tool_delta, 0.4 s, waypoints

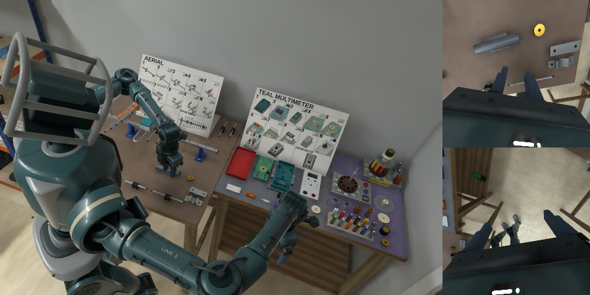R 264 874 468, 0 100 0, 23 0 -97, 110. L -101 967 804, -1 100 0, 68 1 -73, 36. Base. Camera 1056, 8 71 70, 99 -11 0

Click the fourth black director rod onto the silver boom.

R500500500 L451553525499500450500 B500500500
